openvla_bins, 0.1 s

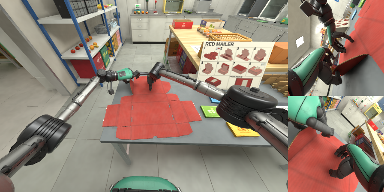R 41 -74 685, 0 66 75, -7 -75 66, 56, tips 15 11 124, 21 82 125, 4 82 125, -12 83 122, -28 85 110. L -73 -113 681, 35 12 93, -88 39 28, 27, tips 15 -18 106, 16 -76 107, 7 -43 74, -10 -41 66, -21 -39 59. Base. Head 2 36. Camera 462, -1 -69 -72

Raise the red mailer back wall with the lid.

128 128 128 128 128 128 147 128 128 128 128 128 128 128 128 128 128 128 128 128 128 128 124 130 129 129 136 121 72 128 128 128 128 128 128 128 128 128 128 128 128 128 128 128 128 128 128 128 128
